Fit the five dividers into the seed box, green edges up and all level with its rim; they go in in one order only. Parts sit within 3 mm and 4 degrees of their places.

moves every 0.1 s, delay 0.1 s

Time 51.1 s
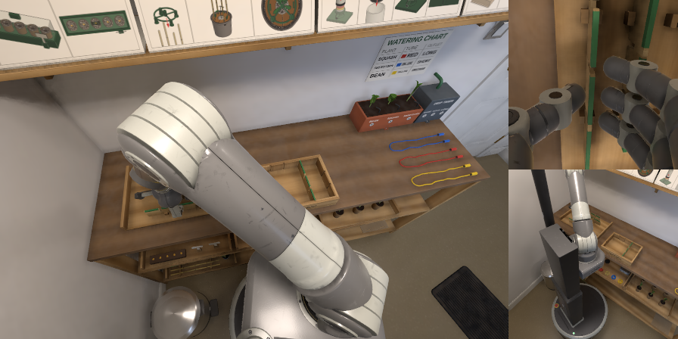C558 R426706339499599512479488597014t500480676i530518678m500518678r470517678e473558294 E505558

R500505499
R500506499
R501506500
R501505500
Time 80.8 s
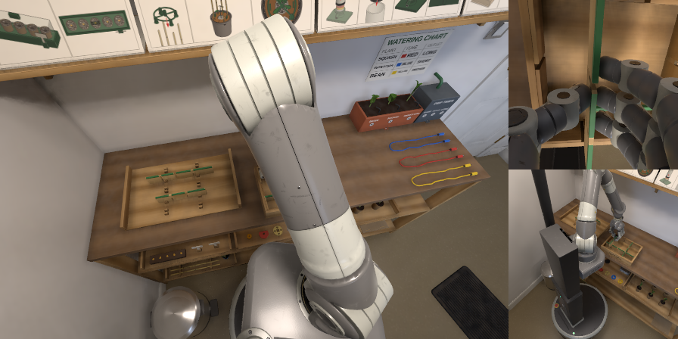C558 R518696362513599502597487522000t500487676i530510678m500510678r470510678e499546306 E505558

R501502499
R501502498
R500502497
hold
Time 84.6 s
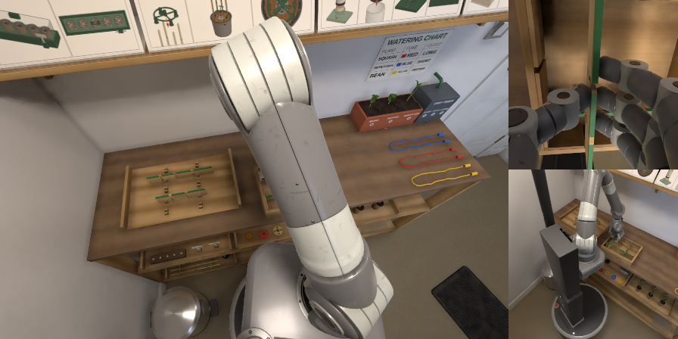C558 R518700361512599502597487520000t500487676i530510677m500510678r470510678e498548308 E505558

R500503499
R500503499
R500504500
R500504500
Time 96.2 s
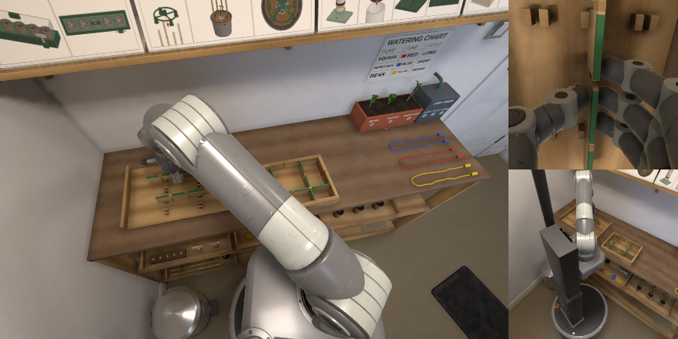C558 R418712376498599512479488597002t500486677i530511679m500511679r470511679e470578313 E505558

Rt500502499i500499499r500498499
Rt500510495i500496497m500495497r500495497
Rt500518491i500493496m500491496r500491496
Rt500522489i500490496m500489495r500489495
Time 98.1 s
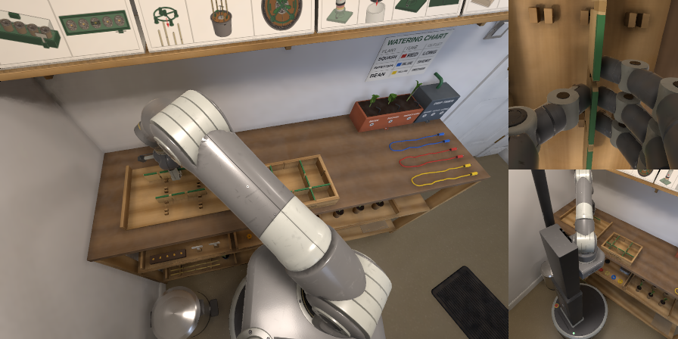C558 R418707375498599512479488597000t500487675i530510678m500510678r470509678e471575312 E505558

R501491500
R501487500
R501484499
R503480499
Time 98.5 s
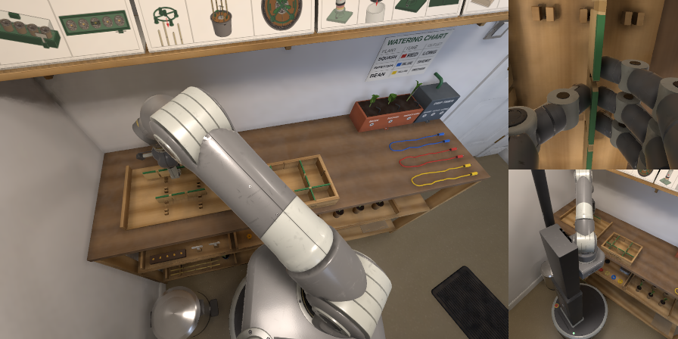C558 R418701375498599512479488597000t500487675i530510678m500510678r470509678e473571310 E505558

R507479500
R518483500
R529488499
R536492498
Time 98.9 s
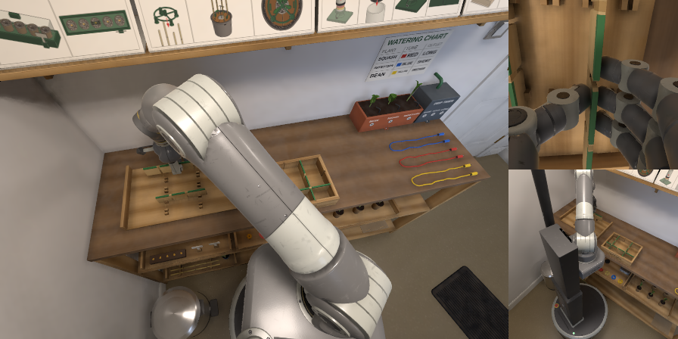C558 R426694375498599512479488597000t500487675i530510678m500510678r470509678e478563309 E505558

R538494498
R538495497
R539496497
R540497497
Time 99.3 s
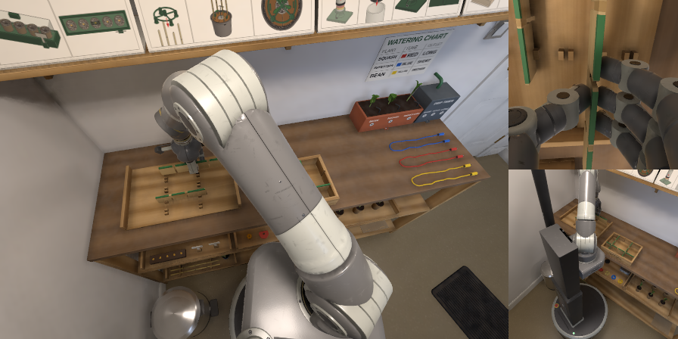C558 R445692374498599512479488597000t500487675i530510678m500510678r470509678e487555308 E505558

R541498497
R541498499
R540497500
R540497500
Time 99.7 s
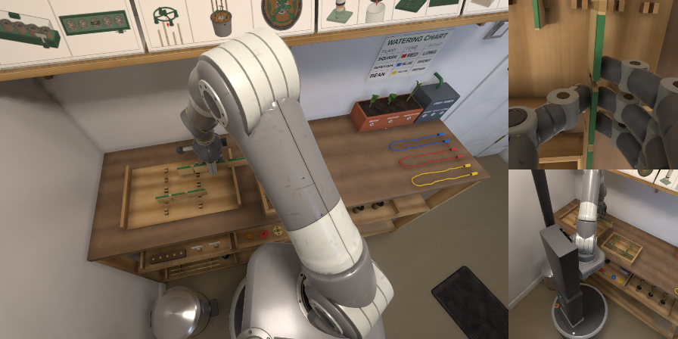C558 R461691373498599512479488597000t500487675i530510678m500510678r470509678e497549308 E505558

R540499499
R539499498
R538499498
R538499496
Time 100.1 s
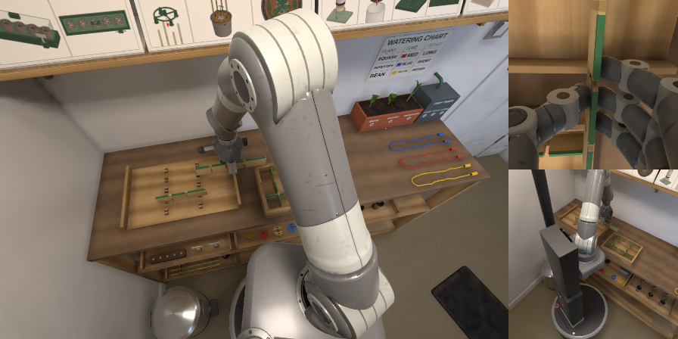C558 R478690373498599512479488597000t500487675i530510678m500510678r470509678e506544309 E505558

R538499496
R539499497
R539499498
R539500498500500499500
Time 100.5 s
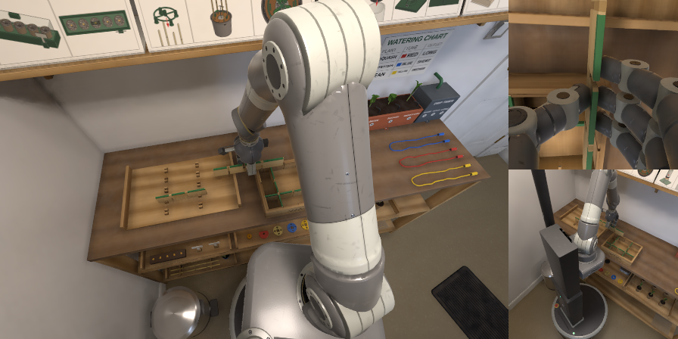C558 R496690371498599512479488597000t500487675i530510678m500510678r470509678e516541308 E505558

R540500498
R540499497
R540498498
R540498499
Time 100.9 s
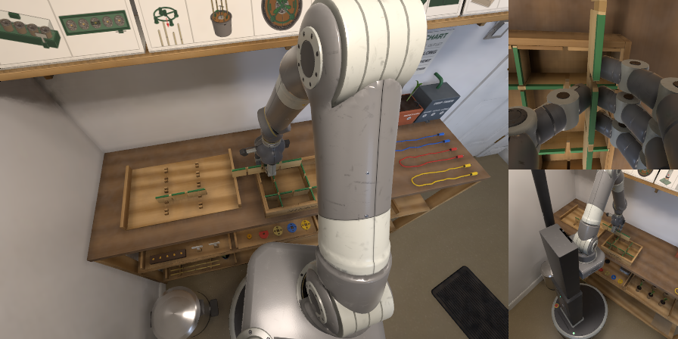C558 R514690370498599512479488597000t500487675i530510678m500510678r470509678e525539308 E505558

R539499499500500500500
R537501498
R534502498
R529504499
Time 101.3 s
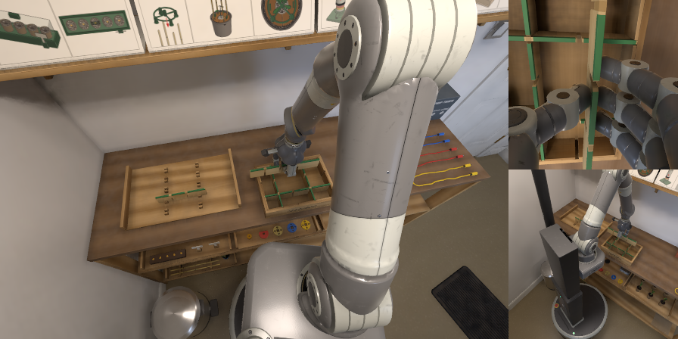C558 R530690370498599512479487597000t500487675i530510678m500510678r470509678e534538308 E505558

R524506499
R515510499
R507514499
R502513500
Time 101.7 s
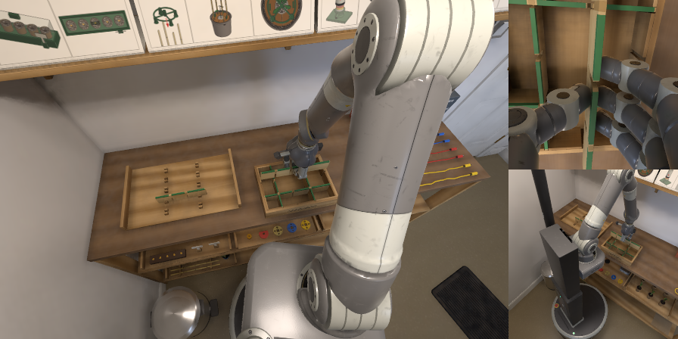C558 R537694369498599512479488597000t500487675i530510678m500510678r470509678e538540312 E505558

R500509501
R500504500
hold
hold
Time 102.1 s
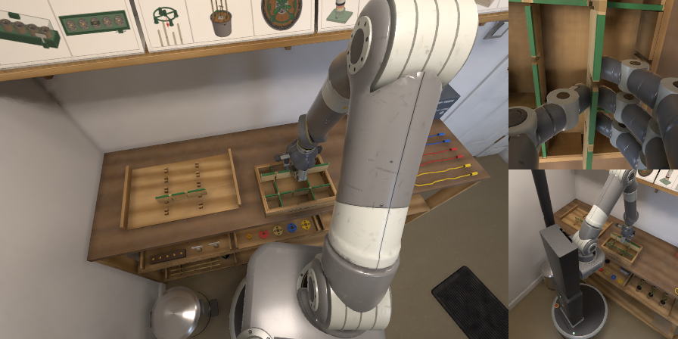C558 R537697370498599512479488597000t500487675i530510678m500510678r470509678e539541314 E505558

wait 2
R500501500
R500502500501499500500
R500503500
R500503500
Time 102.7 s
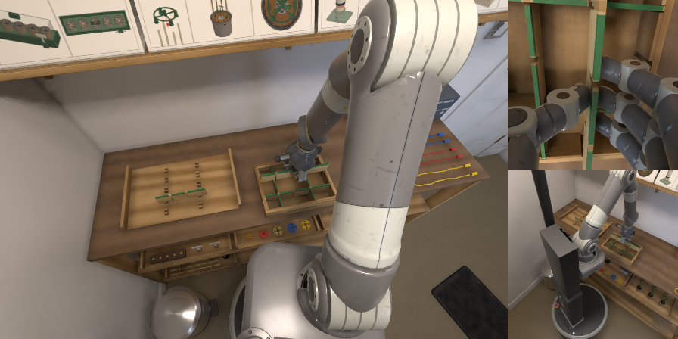C558 R537698370498599513478487597000t500487675i530510678m500510678r470509678e539542314 E505558

R500503500500500501500
R500503500
R500502499
R499502499
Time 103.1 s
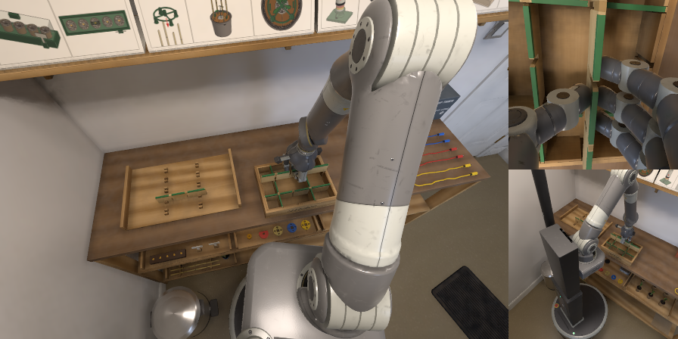C558 R537699369497599513478487597000t500487675i530510678m500510678r470509678e540542315 E505558

hold
hold
hold
R500500500
R500501500
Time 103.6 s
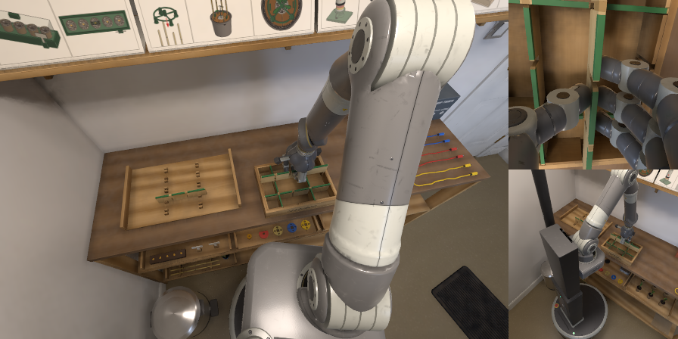C558 R537699369497599513478487597000t500487675i530510678m500510678r470509678e540542316 E505558

R501502500
hold
hold
R500500500
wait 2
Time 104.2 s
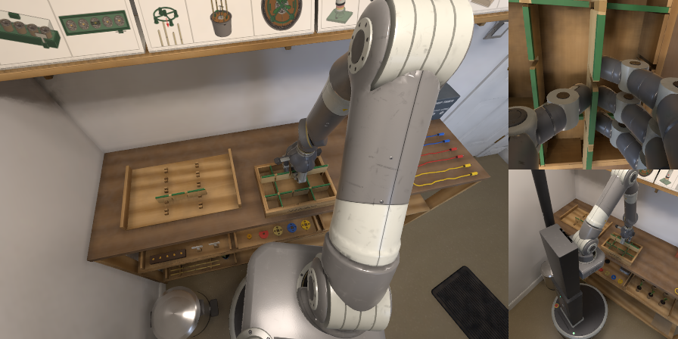C558 R537700369497599513478487597000t500487675i530510678m500510678r470509678e540543316 E505558

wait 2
R500501500
R500502500
R501503500t500520491i500491497m500489495r500488495
R501503500
R500503500
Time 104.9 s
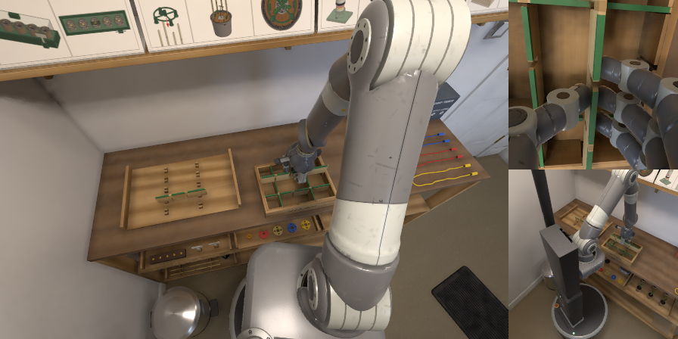C558 R538701369498599513478487597000t500487675i530510678m500510678r470509678e540544317 E505558

R500504500
R500504500
R500504500501500499500
R500504500
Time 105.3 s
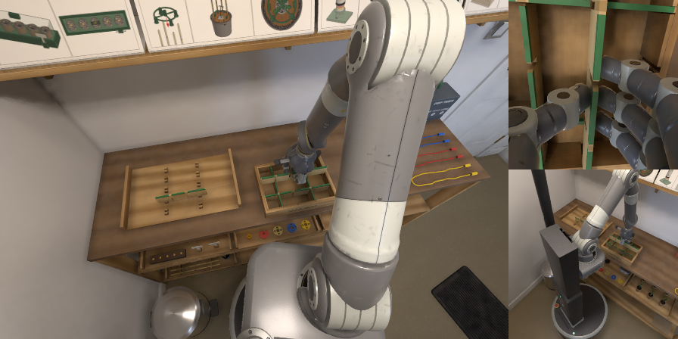C558 R538703370498599513478487597000t500487676i530510678m500510678r470509678e539545319 E505558

R500504500500500500500
R500504501
R500504501
R500504500
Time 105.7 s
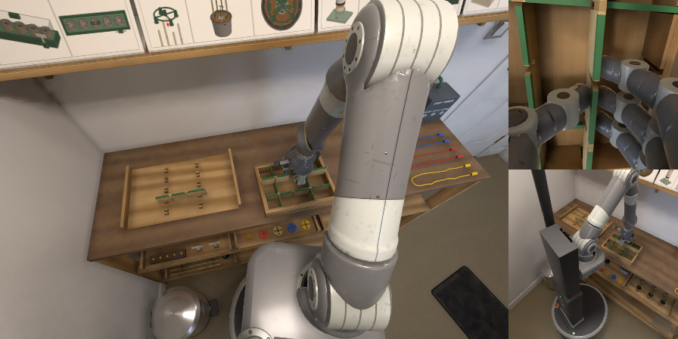C558 R537705370498599513478486597000t500487676i530510678m500510678r470509678e540546320 E505558

R500503500
R500503500
R500503500
R500504500
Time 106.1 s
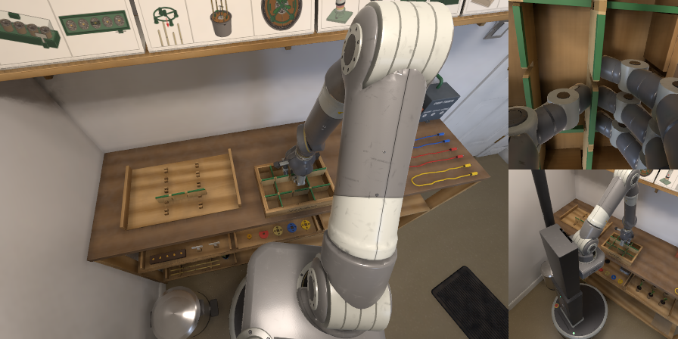C558 R537706370498599513478486597000t500487676i530510678m500510678r470509678e540547321 E505558

R501503500
R501503501
R500503501
R500504500
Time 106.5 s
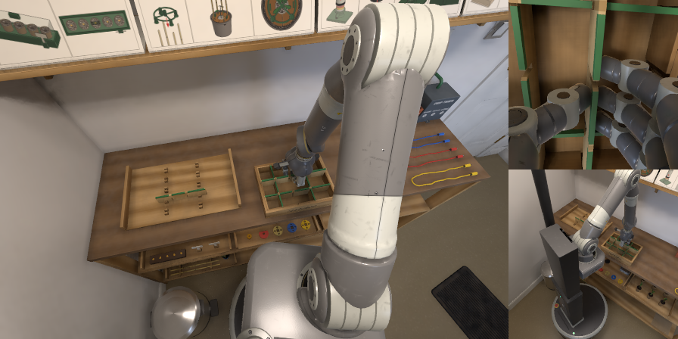C558 R538708370498599513478486597000t500487676i530510678m500510678r470509678e540548323 E505558

R500504500
R500503500
R500503500
R500504500
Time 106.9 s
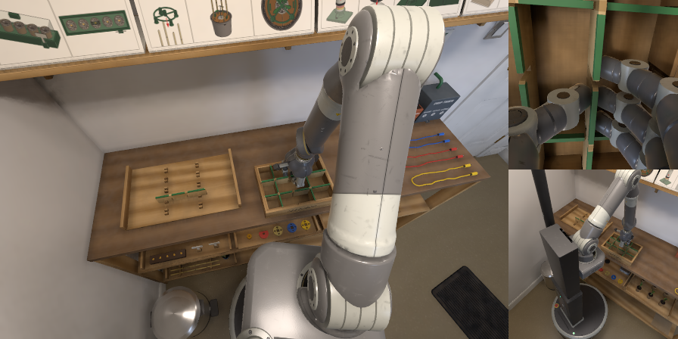C558 R537709370498599513478486597000t500487676i530510678m500510678r470509678e540549324 E505558

R500504500
R500504500
R500504500
R500504500
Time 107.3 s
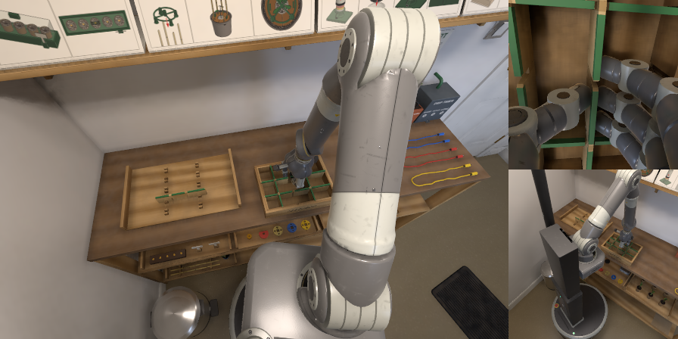C558 R537712370498599513478486597000t500487676i530510678m500510678r470509678e540550325 E505558

R500503500
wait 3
R500502500t500510496i500495498m500494498r500494498
Rt500500501i500499500m500499500r500499500
Rt500498500i500502500m500502500r500501500
Rt500497500i500503500m500503500r500503500
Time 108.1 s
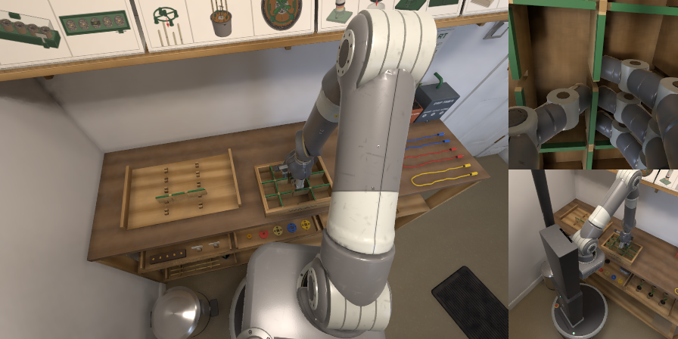C558 R537712370498599514478486597001t500486676i530511678m500511678r470510678e540551326 E505558

Rt500497499i500504500m500504500r500504500
Rt500495500i500505500m500505500r500507500
hold
Rm500503500
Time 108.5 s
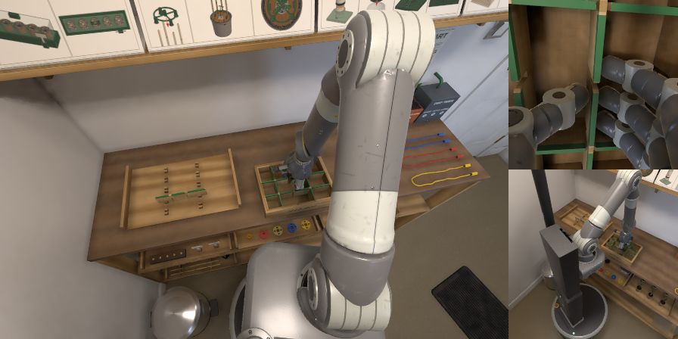C558 R537713370498599514478486597010t500482676i530516678m500515678r470515678e540551326 E505558

Rt500499500r500501500
hold
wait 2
R500495500
R500490500
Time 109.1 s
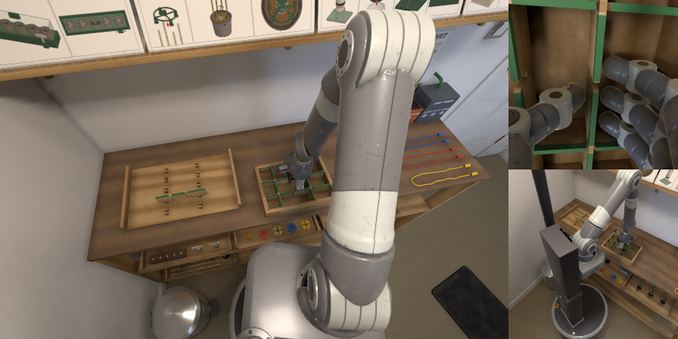C558 R537712370498599513478486597014t500480676i530517678m500517678r470518678e540551325 E505558

R500487500
R499486500
R500487500
R500490499
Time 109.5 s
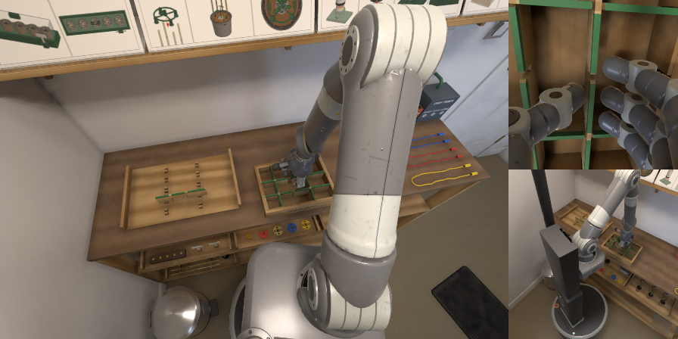C558 R537706370498599514478486597014t500480676i530517678m500517678r470518678e540547321 E505558

R500495499
R500499500
hold
hold
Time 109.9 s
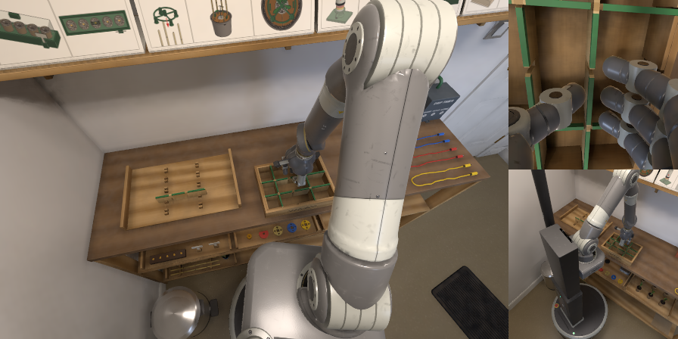C558 R537705370498599514478486597014t500480676i530517678m500517678r470518678e540546320 E505558

R496496499
R490492498
R485488498
R481485497
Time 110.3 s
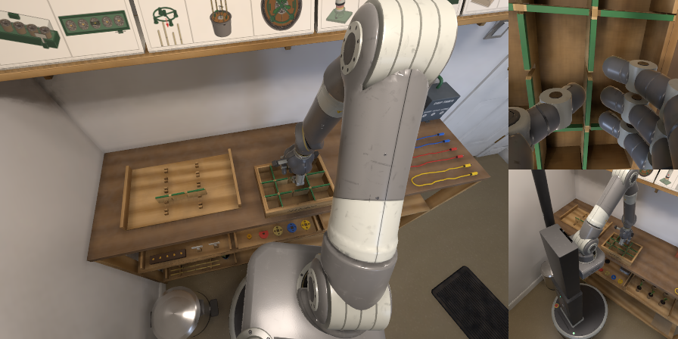C558 R534702369498599514478486597014t500480676i530517678m500517678r470518678e537543317 E505558

R473487496
R465491495
R460496494
R457498494
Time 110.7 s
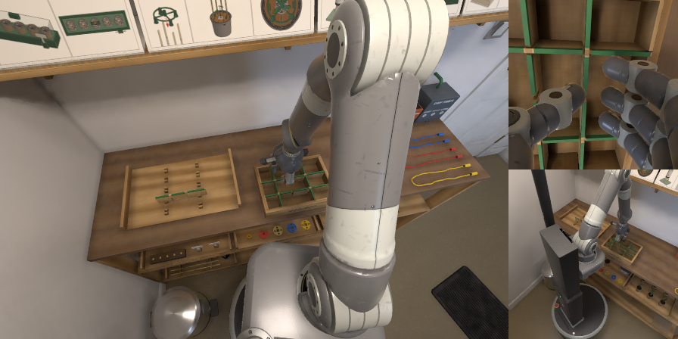C558 R521697367498599514478486597014t500480676i530517678m500517678r470518678e527541312 E505558

R457499493
R456499493e467502491
R455500493e467503491
R454501492
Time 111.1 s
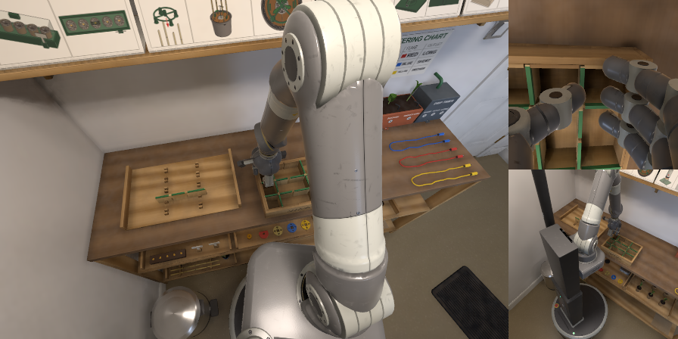C558 R502697364498599514478486597014t500480676i530517678m500517678r470518678e513542308 E505558

R455501492500501500500
R455501492
R454501492
R454501494
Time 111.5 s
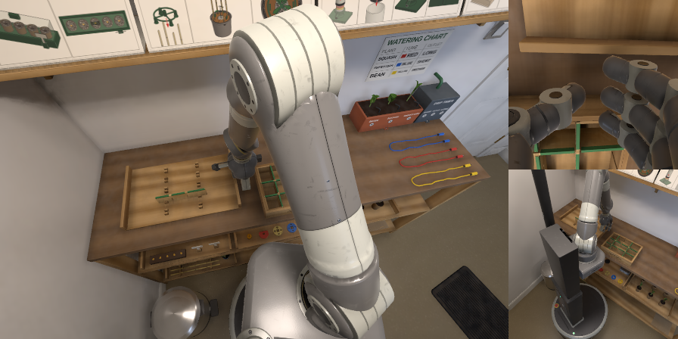C558 R481697361498599513479487597014t500480676i530517678m500517678r470518678e500544304 E505558

R454501493
R454500492
R454500492499500500500
R454499493
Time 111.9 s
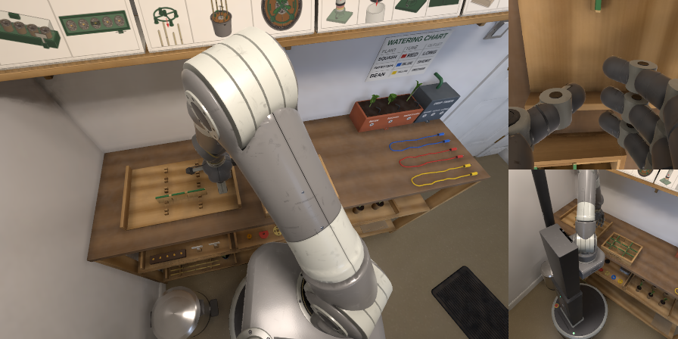C558 R460698357499599513479487597014t500480676i530517678m500517678r470518678e489548300 E505558

R455500494
R455501494
R458503494
R463505495
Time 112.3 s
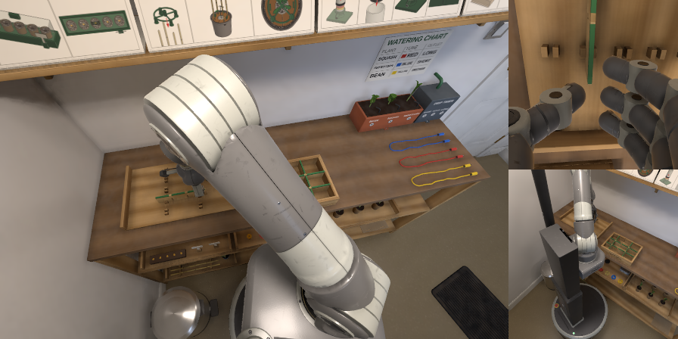C558 R440698354499599512479488597014t500480676i530517678m500517678r470518678e479554296 E505558

R471508495
R478511495
R483510496
R487507498
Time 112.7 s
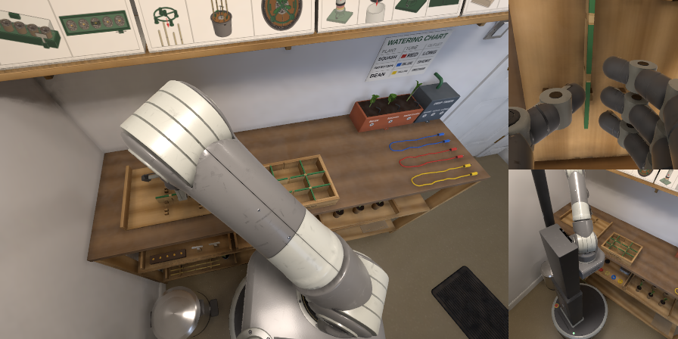C558 R428702352499599512479488597014t500480676i530517678m500517678r470518678e472560295 E505558

R493503498
hold
hold
hold
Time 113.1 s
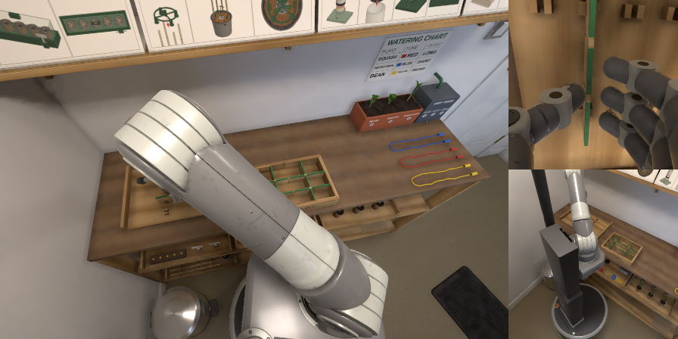C558 R425703352499599513479487597014t500480676i530517678m500517678r470518678e471561295 E505558

hold
hold
R501502500
R502505500
R502506500
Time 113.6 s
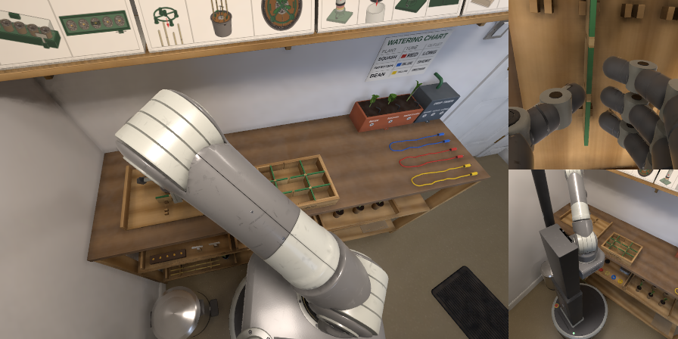C558 R425704352499599513479487597014t500480676i530517678m500517678r470518678e471561295 E505558

R501505500
R500505500
R501505499
R501505500
